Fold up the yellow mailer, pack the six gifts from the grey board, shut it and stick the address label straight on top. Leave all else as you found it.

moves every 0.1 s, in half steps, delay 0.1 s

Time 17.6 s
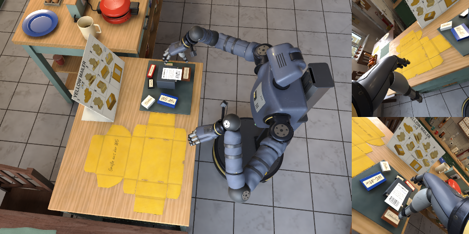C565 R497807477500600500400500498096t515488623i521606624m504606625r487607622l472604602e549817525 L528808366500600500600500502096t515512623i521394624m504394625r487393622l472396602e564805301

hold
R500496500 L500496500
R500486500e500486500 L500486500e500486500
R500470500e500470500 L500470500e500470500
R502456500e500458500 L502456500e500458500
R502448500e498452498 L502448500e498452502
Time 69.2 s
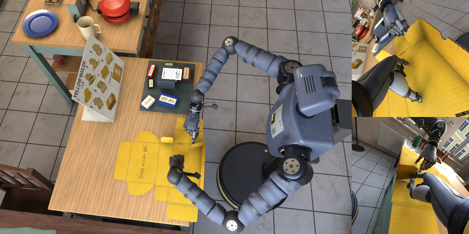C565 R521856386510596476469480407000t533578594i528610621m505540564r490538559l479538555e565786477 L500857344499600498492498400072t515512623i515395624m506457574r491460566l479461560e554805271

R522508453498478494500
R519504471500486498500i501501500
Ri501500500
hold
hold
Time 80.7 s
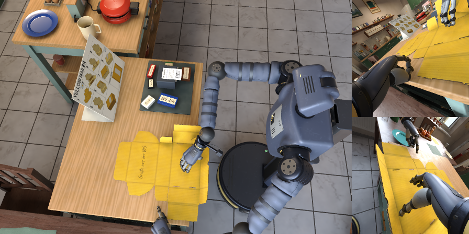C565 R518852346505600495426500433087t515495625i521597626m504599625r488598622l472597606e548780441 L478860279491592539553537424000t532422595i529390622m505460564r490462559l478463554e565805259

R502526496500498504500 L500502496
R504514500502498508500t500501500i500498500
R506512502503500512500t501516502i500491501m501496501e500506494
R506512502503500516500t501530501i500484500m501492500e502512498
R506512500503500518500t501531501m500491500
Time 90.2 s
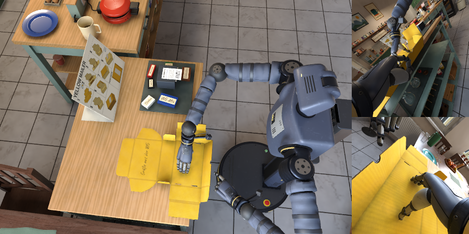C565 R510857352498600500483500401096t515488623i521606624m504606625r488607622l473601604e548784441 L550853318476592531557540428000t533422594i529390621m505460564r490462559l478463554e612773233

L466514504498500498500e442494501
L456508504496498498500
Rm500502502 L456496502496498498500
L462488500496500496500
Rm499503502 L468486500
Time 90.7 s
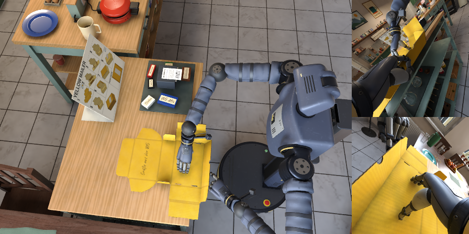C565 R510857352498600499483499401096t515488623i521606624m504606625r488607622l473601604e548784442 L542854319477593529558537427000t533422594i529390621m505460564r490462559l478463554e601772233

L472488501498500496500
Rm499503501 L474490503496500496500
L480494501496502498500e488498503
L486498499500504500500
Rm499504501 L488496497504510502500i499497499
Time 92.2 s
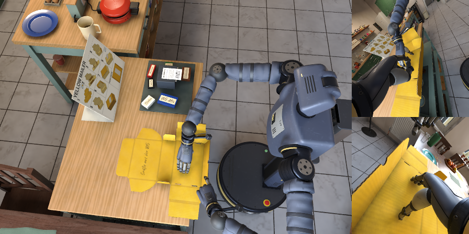C565 R510857352498600500483499401096t515488623i521606624m504606625r488607622l473602604e548784442 L527833307496598521524521405000t533422594i528390621m505460564r490462559l478463554e591768235

L393498529492524490500
L393498529492524492500
L393498527492526492500
L393498527492524492500e384512590
L393496529492524492500
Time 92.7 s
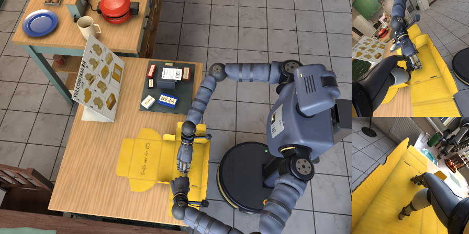C565 R510857352498600500483499401096t515488623i521606624m504606625r488607622l473602603e548784442 L502831314507599513504513401000t533422594i528390621m505460564r490462559l478463554e563764250

L403498527492522494500
Rm499504502e497502484 L423500520492518496500e431526597
L448502510494510496500e455528570
L474504501498504498500e484516533
Le496498508
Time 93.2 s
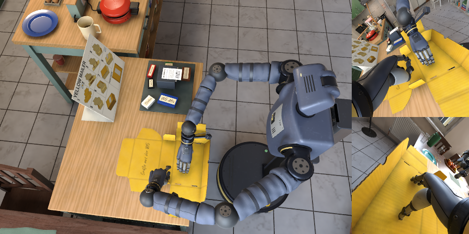C565 R510857352498600499483499401096t515488623i521606624m504607625r488607622l472602603e548784442 L482830321515599505487507401000t533422594i528390621m505460564r490462559l478463554e541770275

hold
hold
hold
Rm499504500
Rm499504500
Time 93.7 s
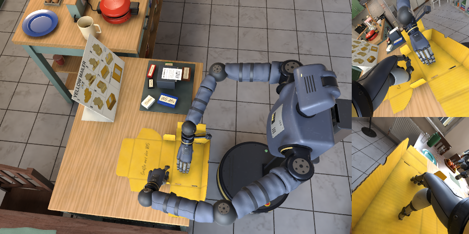C565 R510857352498600499483499401096t515488623i521606624m504606626r488607622l472602603e548784442 L481830321514599505487507401000t533422594i528390621m505460564r490462559l478463554e540770276

L494504494
hold
hold
hold
Lt500505507i499500501
Lt497524522i494501502m500499503r500500501l500500501
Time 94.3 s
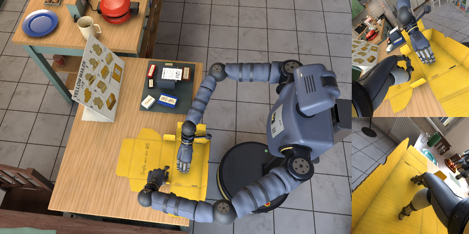C565 R510857352498600499483499401096t515488623i521606624m504607625r488607622l472603603e548784442 L480830321514599505487507401000t533422595i528390621m505460564r490462559l478463554e540770276

Lt491560531i491503502m501498507r500500502
Lt487575522i491504502m501499507r500499505l501500502
Lt487558507i493503501m501499506l501499504
Lt490535496m500498504l501499503
Lt494516496
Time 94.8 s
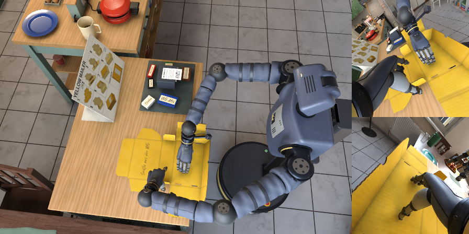C565 R510857352498600499483499401096t515488623i521606624m504607625r488607622l472603603e548784442 L480830321514599505487507401060t519500626i517393623m506458572r490461564l479462558e540770276

Li499501500r500499501l500499501
hold
Lr500499501l500499501
Lr500499501
hold
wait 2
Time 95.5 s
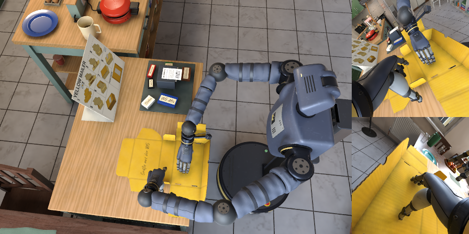C565 R510857352498600499483499401096t515488623i521606624m504607625r488607622l472603603e548784442 L480830321514599505487507401072t515512623i515395624m506457574r490460566l479461560e540770276

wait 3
L498516496t500494502i500507502
L498526496t500488503i500513503m500500499l500500499
L500530498t500493501i500508501m500500501l501500500
L500528498502498500500t500490500i500511500m500500501
L500528498t500492499i500509499l500500501
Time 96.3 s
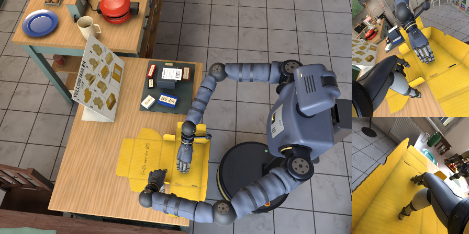C565 R510857352498600499483499401096t515488623i521606624m504607625r488607622l472603603e548784442 L481835321514599505487507401054t515501625i515407626m506457575r490460566l479461559e541773276

Rm499503501 L500528498t500491500i500511500
L500532500502500498500t500490500i500512500
L500536500t500490500i500512500
L500538500t500491500i500512500
L500536500t500491500i500512500
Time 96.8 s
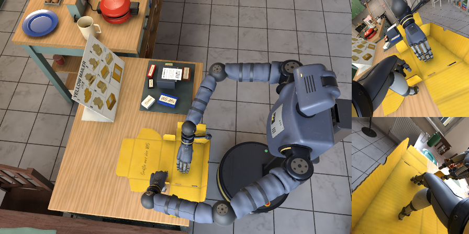C565 R510857352498600499483499401096t515488623i521606624m504607625r488607622l472603603e548784442 L482842321515599506488508401031t515487625i515425625m506457575r490460566l479461560e541776276

L500524500t500491500i500505500
Lt500490500i500506500
Lt500498499i500504499m500500499
Lt501490498i502514497m500500497r500500498l500500498
Lt500495500i500505500m500500499r499500500l501500500
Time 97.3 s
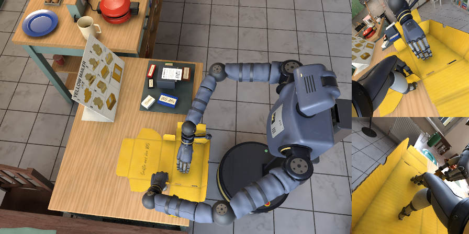C565 R510857352498600499483499401096t515488623i521606624m504606625r488607622l472603603e548784442 L483846321515599506488508401015t515476624i516436625m506457574r490460566l479461560e541779277

Lt500497500m500500501r500500501
Lt499498500i499500501l500500501
Lt500496500i500504500
hold
Lt500496500i500504500
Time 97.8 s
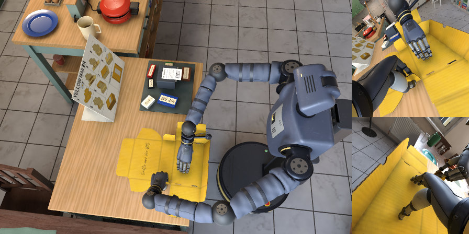C565 R510857352498600499483499401096t515488623i521606624m504606625r488607622l472603603e548784442 L483846321515599506488508401004t515468624i516443625m506457574r490460566l479461560e541779277

Lt500496500i501504500
Lt500496500i501504500
Lt500496500i501504500
Lt500496500
Lt501494498i501507497l500500499
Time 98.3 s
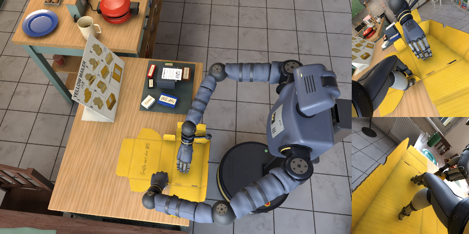C565 R510857352498600499483499401096t515488623i521606624m504606625r488607622l472603603e548784442 L483846321515599506488508401000t515463624i517447626m506457574r490460566l479461560e541779277

Lt502482493i503519491m500500497r500500497l500500497
Lt503472486i505528484l501500497
Lt504470485i506529483m500500497r500500497
Li506529483m500500497r500500497l501499498
Lm500500497l501500498
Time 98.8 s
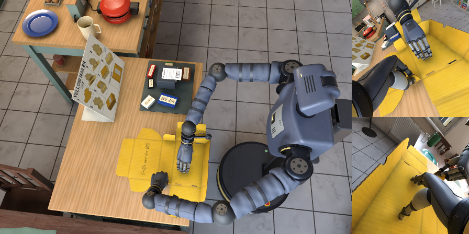C565 R510857352498600499483499401096t515488623i521606624m504606625r488607622l472603603e548784442 L483846321515599506488508401000t515461624i517449625m506456571r491460563l479461557e541779277

Lm500500497r500500497l500500498
Lm500500497r500500497l500500498
hold
Lm500500497r499499497l500499498
L498502496500500502500
L510502496499500514500
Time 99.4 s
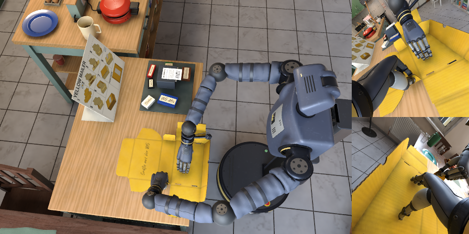C565 R510857352498600499483499401096t515488623i521606624m504606625r488607622l472603603e548784442 L483846321515599506488508401000t515461624i517449625m506456565r490459558l479460553e541779276

L522500495499500526500m500499498r500499499l500499499
L532500494500502532500
L534504494500502534500
L536508494500500534500r500499499l500500499
L540512496500500534500
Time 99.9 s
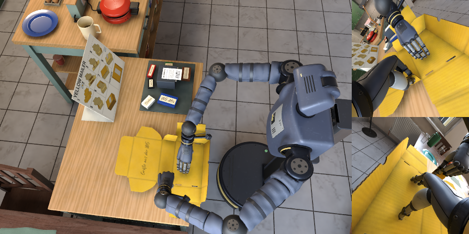C565 R510857352499600499484499401096t515488623i521606624m505608625r488607622l472603603e548784442 L487845321492600505486504401000t515461623i517449625m506455563r490458557l478458552e551775261

L540518496502500532500
Rm498501501 L540522496502500532500
L538528496502500532500
Rm498500502 L536532496501498530500e545498468
Rm498500502 L532534494503498530500
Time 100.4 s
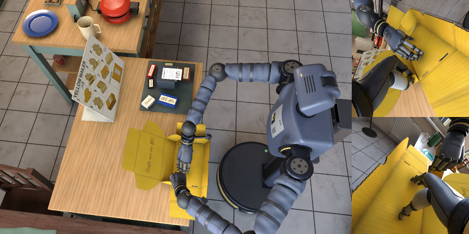C565 R510857352499600499484499401096t515488623i521606624m504608625r488607622l472603603e548784442 L495847321460591506487500401000t514461623i517449625m506455563r490458556l478459551e565775248

L528536495503500530500
Rm498499502 L524538495503500528500
L520536497503500526500
L512528497501500516500
hold
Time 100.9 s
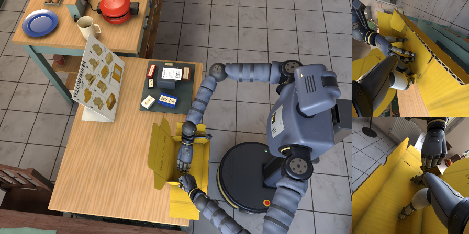C565 R511857352498600499484499401096t515488623i521606624m504607625r488607622l472603603e548784441 L501852320433574508489500401000t514461623i517449625m506455563r490458556l478459551e575776242

Rm499499501
hold
R500522502t500508502i500496501m499494501r500496500l500496502
R506506502t500509502i500495501m500488501r500490500
R510484504t500511502i500493501m500487501r500488500l500494503
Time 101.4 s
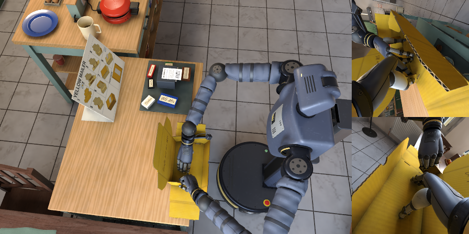C565 R511857352499600501484500401096t515493624i521602625m502607625r488602622l473598605e548783441 L501852320432573508489500401000t514461623i517449625m506455562r490458556l478459551e575776242

R514448503t500509500i500489500m502487500r500490500l500495502e492448502
R512414503t500507500i500492500m501489500r500495500l500495502e495432512
R512400505i500491500m500495500r500495500l500496502e499430520
R514400505t500504499i500496500m500495500r500495500l499495501e503438522
R512400507500500498500t500507500i500496500m500495500r500495500e507442526 L502518500500502500500
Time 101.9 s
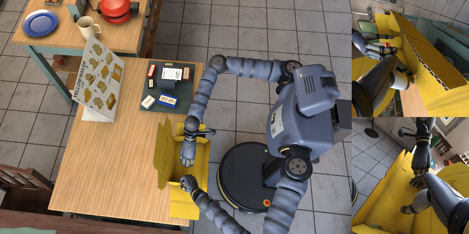C565 R515838353500600504483504401071t515504625i521589626m504590625r488590622l473590609e547771444 L501852320432573508489500401000t514461623i517449625m506455562r490458556l478459551e575776242

R509406514496500500500t500506500i500493500m500491500r500495500l500496500e512450533 L504522500500502504500
R508426542484500501500t500508500i500496500m500495500r500495500l500496500e523482571 L504524498500500506500
R507450572472498501500i500496500m500495500r500495500l500496500e539512606 L502526502500500506500
R504476592466498504500t500502500i500495500m500495500r500495500l500496500 L502526504498500506500t507471486
R503490598464498504500t500502500m500495500r500495500l500497500 L502526502498500504500
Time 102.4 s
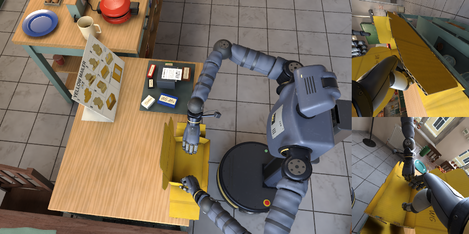C565 R518817366497599486484486402052t515514625i521581626m504580625r488582622l473581610e556765467 L502854320426567509488500401000t513461623i517450625m507455562r490457555l478459551e576778242

R502498594464498504500t500503500i500495500m500495500r500495500l500497500
R500500592464500504500i500495500m500495500r500495500l500496500 L498520500500500496500
R500502592464500504500t500504500i500494500m500495500r500495500e586570578 L498518500
R501506594464498504500t500505500i500494500m500495500r500495500l500496500e585566562
R500518590464498506500t500505500i500495500r500495500l500496500 Lt509471486m500500501
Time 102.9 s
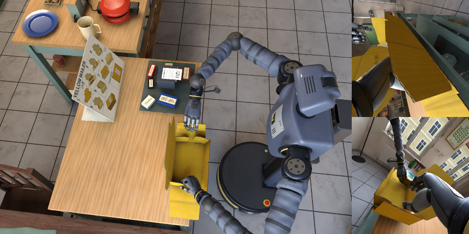C565 R520816390493589455487454412039t515519625i521572626m504572625r488574622l472576610e578784490 L502855320425565509488500401000t513461623i517450625m507455562r490457555l478459551e577779241

R500534580464500504500t500505500m500498500l500496500
R499556556468500504500t500504499i500497500m500499500
R498568532474500503500i500499500
R497552512486500501500
Ri500501500
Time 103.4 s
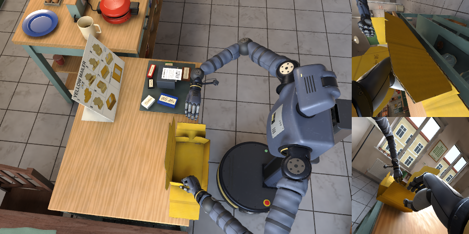C565 R521827403489574434489433427030t515524624i521568626m504569625r488570622l472572610e591801493 L502855320425565509488500401000t513461623i517450625m507455562r490457555l478459551e577779241

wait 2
R496502500
Lt510471486i506529484
R494504500
R492504498
hold
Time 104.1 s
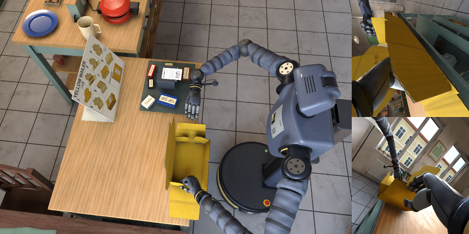C565 R520827403489574434489433426030t515524624i521569626m504569625r488570622l472572610e591801493 L502855320425565509488500401000t513461623i517450625m507455562r490457555l478459551e577779241

R494502500
hold
hold
R498528502492500500500t500499501i500501500m500501500r500501500l500501500e511534487 L498524502500500504500e504524502
R500554506486500501500t500496501i500504500m500504500r500504500l500504500e521564475 L500530500500500510500t510470485i506528484e512536501
R500568500484500501500e522574465 L502526500500500506500
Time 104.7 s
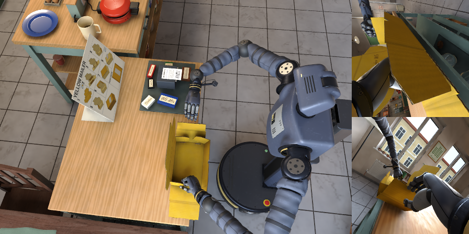C565 R520831403489572431489431429032t515524624i521570626m504570625r488571622l472572610e593808490 L502856320422562509488500401000t513461623i517450625m507455561r490457555l478459551e579782241

R495564486484500503500t500497500m500503500e514572455 Lt505471486i506530483
R492550466486500503500t500494500i500505500m500505500r500505500l500505500
R492530452490500500500t500497500i500503500m500502500r500502500l500503500
R492512448492500500500t500493500i500507500m500507500r500507500l500507500
R492500450494500500500t500498500i500503500m500503500r500502500l500502500
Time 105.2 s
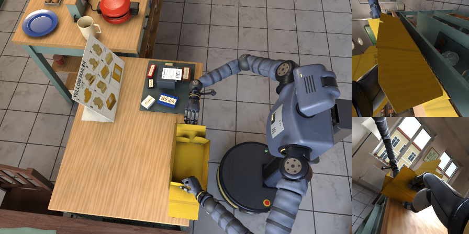C565 R519843396488563423491422438044t515517625i521576626m504576625r488577622l472579610e593821479 L502856320420559509489500401000t512461623i517450625m507455562r490457555l478459551e580783241

R492492452496500500500t500494500i500507500m500506500r500506500l500505500
R492490452t500498500i500505500m500502500r500502500l500502500
R494490454
R492492458t500504500i500497500m500496500r500496500l500497499e483498489
R492496466506500500500t500508499m500498500l500496499 L500520500498502492500
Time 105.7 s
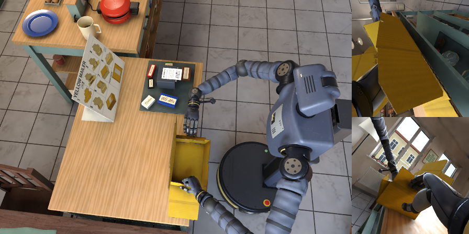C565 R518840383488560421491420440054t515513625i521582626m504581625r488582622l472584610e589823474 L502856320420559509489500401000t512461623i517450625m507455562r490457555l478459551e580783241

R495502474514500497500t501517497i500491499m500497499r500495500l500495500 L500518500498502490500
R495508484524500495500t502526494i500486498m500494499r500495500l500495500 L500518500497500488500
R496514494530500495500t502529491i500483496m500491498r500494500l500495500 L498518500499500486500t505477490i504523488
R496514500522502497500t502519494i499485497m500492499r500495500l500495500 L498518500497500486500t502492498i501508497
Rt501509498m500494500r500494500l500494500 L498518502497500486500t501501500i500499500m500500501
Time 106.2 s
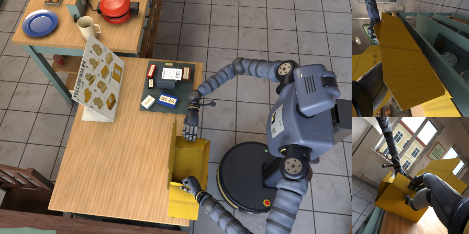C565 R518841380490573432489432428017t516539620i521571624m504571623r488573622l472575609e584816477 L502856319423564509489500401000t511462623i517450625m507455562r490457555l478459551e579783241

Rt500500501i500493500m500498501 L498518502497500486500t502502500i500498500r500500501
Rt499496502i500495500m500497500r500495500l500495500 L498514500497500486500t502499500i500499500
Rt499492503i500498500m500498500r500496500l500496500 L512500497499500486500t501499499i500499500
Ri500498500r500496500 L532486496499500488500t501502499i499494500
Rt500493502r500501500l501501500 L550466496500500490500t502513500i498482500m500500504r500501502l500500503
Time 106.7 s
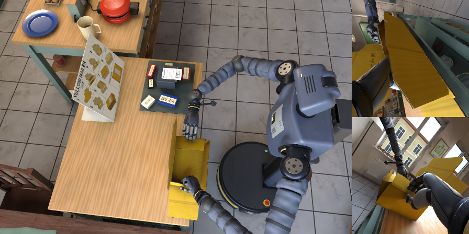C565 R518841380490574433489432427017t516537621i521568624m504570624r488566622l472568609e584816477 L504857319429570508488500401000t511465624i517448625m507455562r490457555l478459551e579781241

R498510498502500500500t500489502i500503501m500501501r500506500l501506500 L558454495500500490500t503506501i499492500r500502506l500501503
L550454502501498482500t502509501i499490500m500503506r500501504l501502506
Ri500503501m500501501 L534460508501496470500t502503500i500496500m499501506r500503504l501501503
Rm500500501 L521466511502496464500t501504500i500494500m499499504r500501505l500499503
L515470511502496462500m500499504l500500502
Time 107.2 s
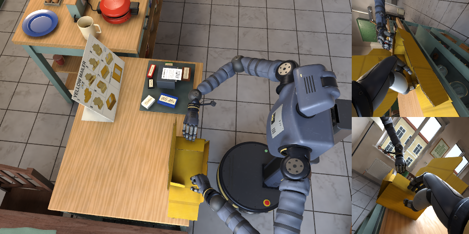C565 R517841380490574433489433427033t515524624i521571626m504572625r488571622l473573609e584816477 L517846319441580507490501401016t514475624i515433625m507457569r490459561l478460556e587775237

Ri500499500m500499501 L513472511502494462500t500502500i500497500r500499503
Rm500498501 L513472511502494462500t500502500i500498500m500500502r500500502
L513472511502494464500m500500501l501500501
L513474511502496464500t500502500i500498500
L513476511502496464500l500500501
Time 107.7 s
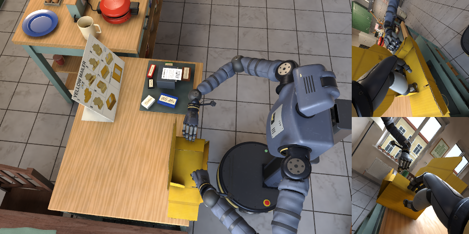C565 R517841380489574433489433427034t515523624i521571626m504572625r488571622l473573609e584816477 L523838323474596507497506400021t515478624i515428625m506456574r490460566l479460559e582774239

R500508498m500498501 L513474511502494464500t500502500i499498500l500501501
Rm499497501 L517474515502494466500e475492511
L525476523501496472500t500504500i500497500
Rm500496500 L540486542497498486500
Rm500496499 L553498558494502500500t500504500i500497500
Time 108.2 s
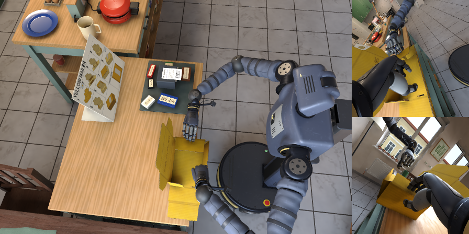C565 R517841380490574433489433427034t515523624i521571626m504573626r488571622l473573609e584816477 L529831328502600507503507400027t515482624i515425625m507456574r490460566l479461560e576773241

L557508563493504514500i500497500
Rm500495499 L553518562493506522500t500503500
Rm500495499 L536534546495504522500
Rm500494499 L515550527499502516500i500499500
L497552512501502512500
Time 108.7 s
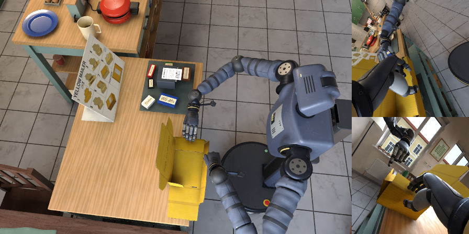C565 R517841380489574433489433427034t515523624i521571626m504573626r488571622l473573609e584816477 L541835341489599502500502400032t515486624i515421625m507456574r490460566l479461560e572775244

L484544505500500510500
Rm500494498 L474526501
L470510501e484494509
Rm501493498 L466500504e482490509
L468498504e484498511
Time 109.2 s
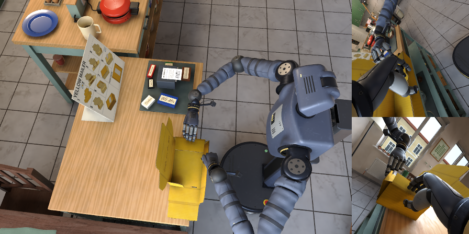C565 R517841379490574433489433427034t515523624i521571626m503572625r488571622l473573609e584816477 L537844343483599502499502400033t515486624i515421625m507456574r490460566l479461560e569778246

L478500503
L490500500
hold
Li499499500
Rt500501500i500498500m500497500r500499500l500499500
R500514492506500498500t500505499i500496499m500499500
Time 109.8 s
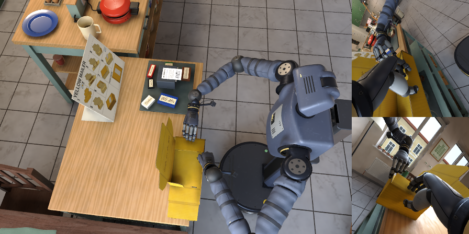C565 R517841379489574433489433427033t515523624i521571626m504571625r488571622l473573609e584816477 L533844344483598502499502400033t515486624i516421625m507456574r490460566l479461560e566778248

R499518484514502497500t500509498i500494499m500498500 Li499499500
R499520480526502495500t499500500i500499500m500498501
R499518484532500494500t500496501e456444506
R500518492524500495500t500495501m500498501e470458505
hold
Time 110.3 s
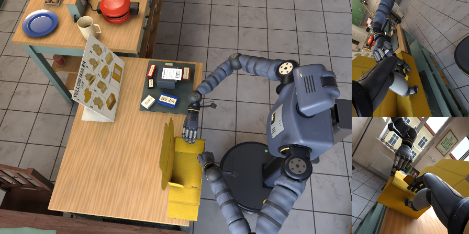C565 R517842377490584447487446417030t515525624i521569626m504571625r488570622l473572609e577807478 L533844344483598502499502400033t515486624i515421625m507456574r490460566l479461560e566778248

Rm500497501 Li499499500
Rm500496500
hold
Rm500495499
R500514498510500498500
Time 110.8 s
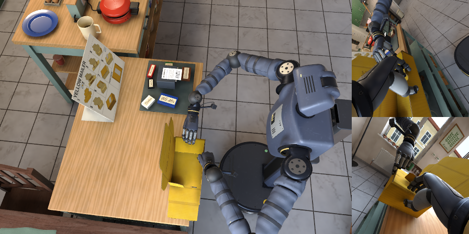C565 R517843377491585448486447416032t515524624i521570626m504571626r488570622l473572609e577807478 L533844344483598502499502400033t515486624i515421625m507456574r490460566l479461560e567778247

R500518494524500495500m500495499
R498518492534500492500i500498499 L502496498
R498522490538500492500m500495499 L516484491500502500500
R498526492540500492500 L527466487i500499500
R500528494540500492500 L525444485
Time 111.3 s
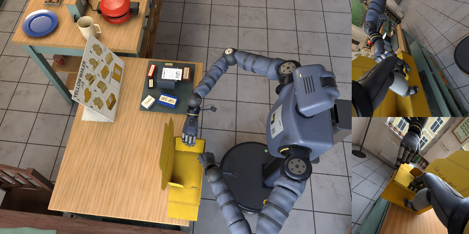C565 R517846376494594466485466407030t515524624i521569625m504569625r488570622l473572609e569798476 L534843343483598502498502400033t515486624i514420625m507456574r490460566l479461560e568777246

R500528494538500494500t500501500i501499500m500497500e454450460 L517440471502496498500t501505500i501495500
R500530494536500494500e460460458 L507460442508488496500i501496500
R498526498528498497500t500501500i500499500m500499500r500496500l500496500e468472461 L500488416512482493500t500506500i500495500
R500514502516494497500t501511498i499497500m500497499r500494500l500494500 L499502406512478493500t500506500i500495500
R502504506506492500500t502523494i499491498m500494498 L499508406512478493500t500506500i500495500
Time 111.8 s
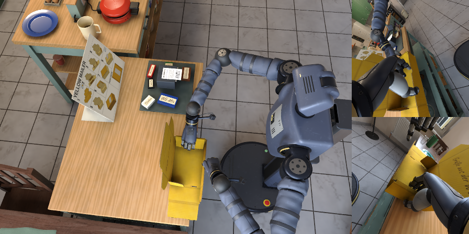C565 R517854375500600499485499401031t515523625i521568625m504568625r488568622l473570609e557786465 L538832328485599506508508401042t515492624i515414626m507456574r490460566l479461560e590771236

R502500510t503533488i499485496m501491497r500495498 L502510408512478493500t500508500i500493500
R500496508t503528489i499485495m501491497r500494498 L500510410512478493500t500505500
R500492504t502523491i499483494m501488496r500493498l500497500 L501510406512478493500t500508500i500492500
R500492502r501495499 L499510402512478495500
R500492502i500483495r501495499l500497500 L499510404512478495500t500509500i500492499
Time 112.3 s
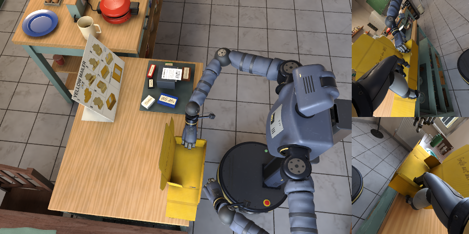C565 R517853377500600500488500401013t516536622i520564624m505564624r487563621l473565609e558785467 L538834303488598515529518406059t515503624i515403626m507456574r490460566l479461560e613766232

R500494502t501521492i500483494m500490496l500497500 L500508414510480494500t500505500e550500500
R500496502i500483494r500496499 L501506432508484496500t500506499i500495499
L498504452506490498500
R500502502 L499504476502494498500i500498499
R500506502
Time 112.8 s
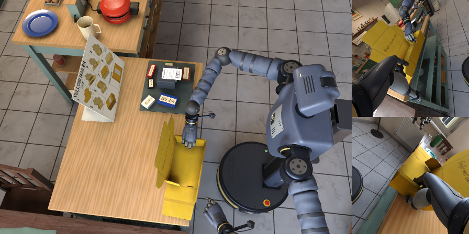C565 R517852377500600500488500401011t516536622i521563625m504562624r488561621l473561609e558785467 L538836285489597521543524413070t515512623i515397624m507456574r490460566l479461560e621766233

R500510502 L502500502500500500500
R500510500
hold
L500500500
hold
